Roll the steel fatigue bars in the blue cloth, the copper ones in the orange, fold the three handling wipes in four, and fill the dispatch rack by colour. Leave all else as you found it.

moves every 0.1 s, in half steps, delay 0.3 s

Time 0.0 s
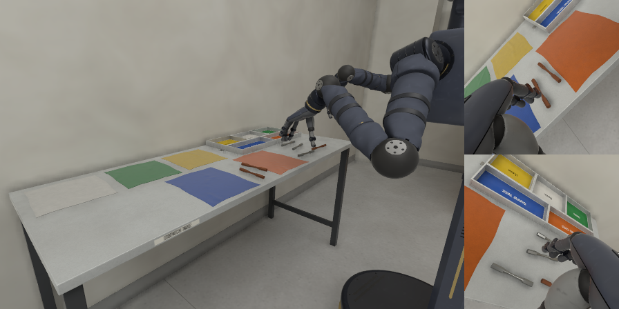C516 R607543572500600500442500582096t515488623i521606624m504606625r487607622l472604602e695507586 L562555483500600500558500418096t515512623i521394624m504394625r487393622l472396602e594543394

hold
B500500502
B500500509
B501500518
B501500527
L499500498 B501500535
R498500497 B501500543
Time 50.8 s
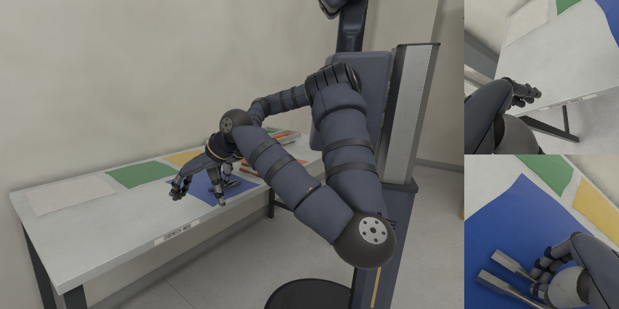C516 R491597481500600500427500568004t515538625i524557625m507557626r490543556l478542551e531531540 L480572401500600500592500460096t515512623i521394624m504394625r487393622l472396602e553561342

Rt501505499i499497499m500497499
Rt500499500i500501500m500501500
Rt500498500i500502500m500502500
Rt500497500i500504500m500504500
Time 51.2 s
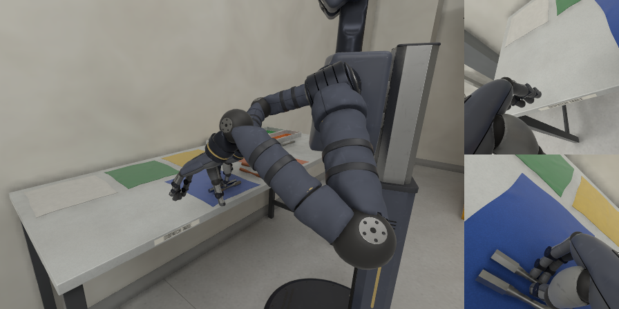C516 R491597481500600500427500568004t515538625i524557625m507557626r490543556l478542551e531531540 L480572401500600500592500460096t515512623i521394624m504394625r487393622l472396602e553561342

Rt500497500i500504500m500504500
Rt500495499i500504500m500503499r500499502l500498504
Rt500498499i501500500m500501499r500498506l500499503
Ri500499500r500499504l501498506
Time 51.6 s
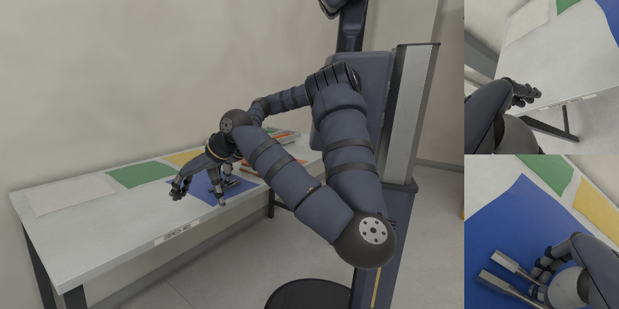C516 R491597481500600500427500568009t515535626i523559626m507559627r490543556l478542551e531531540 L480572401500600500592500460096t515512623i521394624m504394625r487393622l472396602e553561342

Rr500499503l501499503
Rm500499500r500500502l500500502
R498500501l500500502
Rr500500502
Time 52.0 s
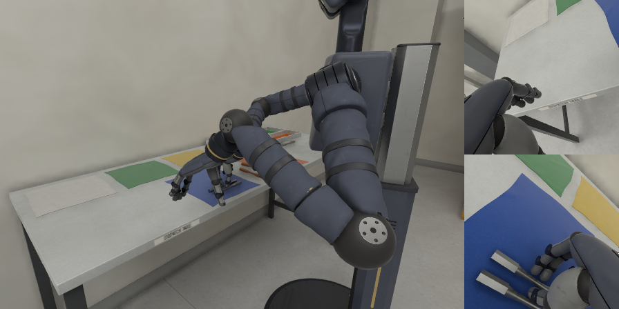C516 R491597481500600500427500568015t515532625i524562626m507562626r490541561l478540554e531531540 L480572401500600500592500460096t515512623i521394624m504394625r487393622l472396602e553561342

Rr500500502
R500500503r500500502l500500502
Rr500500502
R500500500
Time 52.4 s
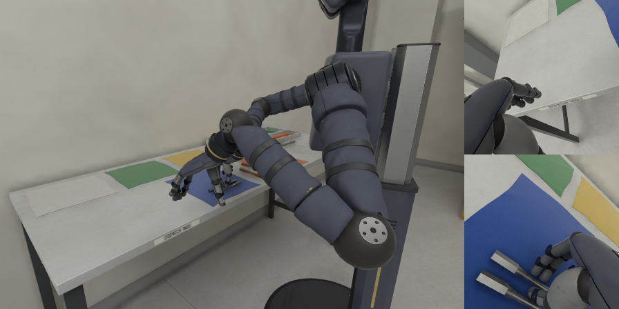C516 R491597481500600500427500568014t515532625i524561626m507561626r490541563l478540558e531531540 L480572401500600500592500460096t515512623i521394624m504394625r487393622l472396602e553561342

Rr500499501
Rr500499501
R500498500
R500490500
R500478500
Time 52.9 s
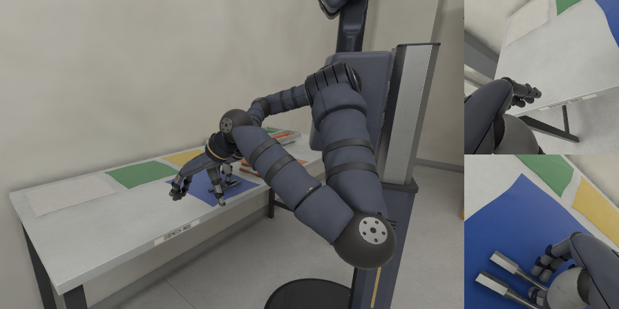C516 R490597481500600500427500568014t515532625i524561626m507561626r490540566l478539559e531531540 L480572401500600500592500460096t515512623i521394624m504394625r487393622l472396602e553561342

R500472500
R499470506
R503472525
R509472546e516474545
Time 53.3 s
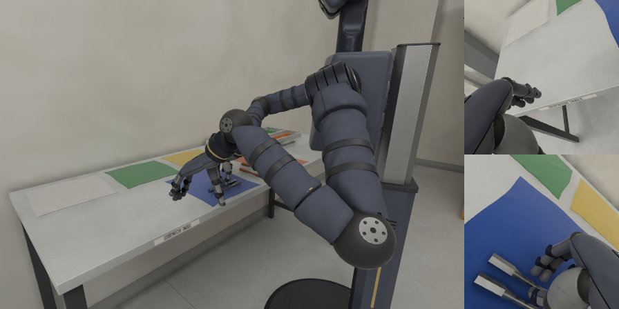C516 R490594481500600500427500568014t515532625i524561626m507561626r490540566l478539559e531530540 L480572401500600500592500460096t515512623i521394624m504394625r487393622l472396602e553561342

R514474562e526472558
R515478564e531478559
R510488540e521486539
R503496515
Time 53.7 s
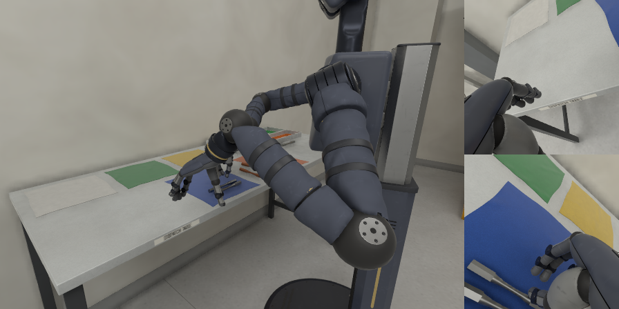C516 R491588488500600500427500568014t515532625i524561626m507561626r490540566l478539559e532526546 L480572401500600500592500460096t515512623i521394624m504394625r487393622l472396602e553561342

hold
hold
R513500525t500497500i500503500m500504500
R526498553t500493500i500507500m500508500
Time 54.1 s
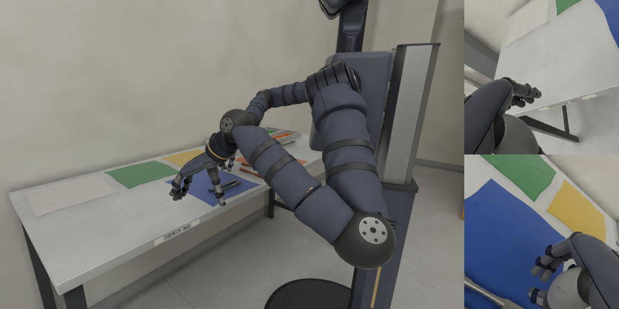C516 R493585496500600500427500568014t515532625i524561626m507561626r490540566l478540559e537523554 L480572401500600500592500460096t515512623i521394624m504394625r487393622l472396602e553561342

R533496568
R535496574e556482563
R538496581e568476569
R540496585e578476569
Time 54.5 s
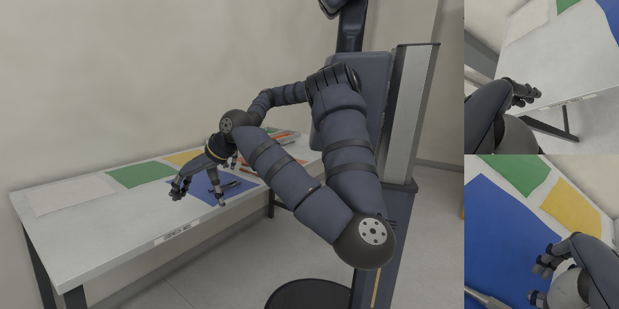C516 R497585503500600500427500568023t515528625i524565626m507566626r490540566l478540559e540523559 L480572401500600500592500460096t515512623i521394624m504394625r487393622l472396602e553561342

R542496591
R546496596
R547494597
R544494597e613474546
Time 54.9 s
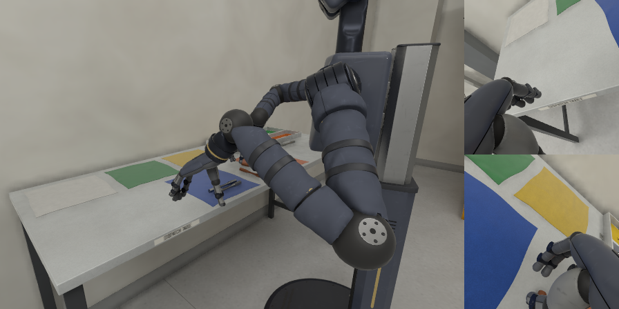C516 R505584520500600500427500568028t515526625i524568626m507569626r490540566l478540559e555518573 L480572401500600500592500460096t515512623i521394624m504394625r487393622l472396602e553561342

R544496597e616470536
R549496596
R550496595
R549498590
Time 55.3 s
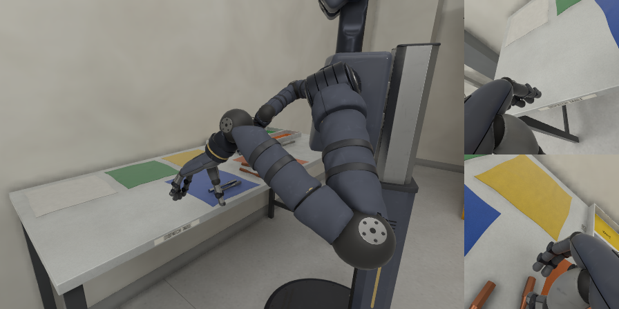C516 R515583542500600500427500568028t515526625i524568626m507569626r490540566l478540559e579514585 L480572401500600500592500460096t515512623i521394624m504394625r487393622l472396602e553561342

R550498585
R551498582500502500500
R553500578
R555500578
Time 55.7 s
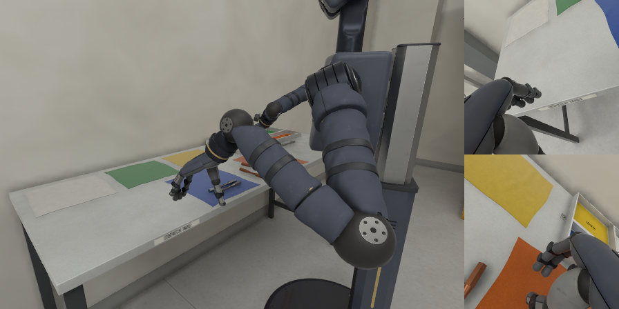C516 R525583562500600500427500568028t515526625i524568626m507569626r490540566l478540559e605510589 L480572401500600500592500460096t515512623i521394624m504394625r487393622l472396602e553561342

R559500580
R562502584
R561502586
R561502586e564496465
